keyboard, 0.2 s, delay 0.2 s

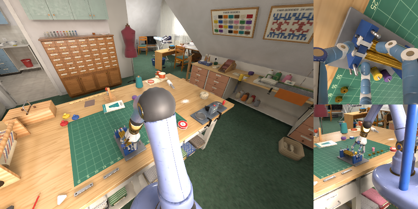R -175 655 449, -30 95 6, -54 -22 81, 41, tips 0 -30 146, 24 14 146, -24 13 146. Camera 749, 0 60 80, 100 0 0

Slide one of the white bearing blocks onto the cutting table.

> f2 z2
